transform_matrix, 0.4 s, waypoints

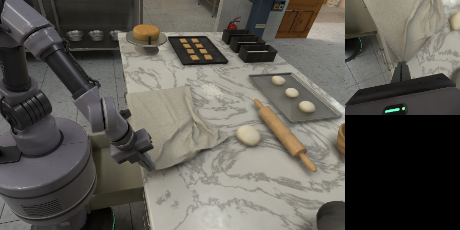R -205 -372 939, -1 -46 -89, -1 -89 46, 2. Camera -628 -283 1533, 72 -24 -65, -25 -97 9
matrix: 1.000 -0.005 -0.010 -0.205 -0.009 -0.886 -0.464 -0.372 -0.006 0.464 -0.886 0.939; gripper: 0.002

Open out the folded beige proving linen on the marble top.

matrix: 0.999 -0.046 -0.007 -0.206 -0.044 -0.899 -0.436 -0.372 0.014 0.436 -0.900 0.932; gripper: 0.001
